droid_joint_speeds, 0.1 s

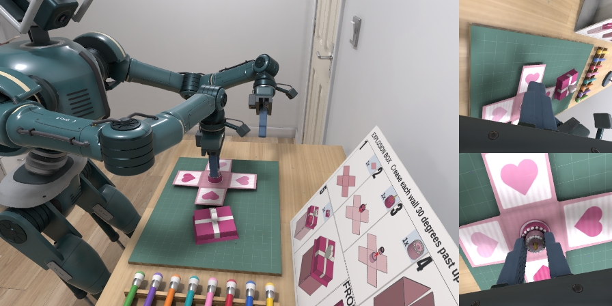R joints 87 17 -91 92 -93 88 -106, 450 -18 54, 0 1 -100, 0 -100 -1, 25. L joints 64 21 -39 67 86 -92 34, 577 79 124, -1 -67 -75, 0 -75 67, 0. Torso joints 354. Base. Camera 589 -783 541, -11 86 -49, 99 12 -2

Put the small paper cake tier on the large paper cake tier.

[0.00, 0.00, 0.00, 0.00, 0.00, 0.00, 0.00, 0.79, 0.00, 0.00, 0.00, 0.00, 0.00, 0.00, 0.00, 1.00, 0.000, 0.000, 0.000, 0.00]
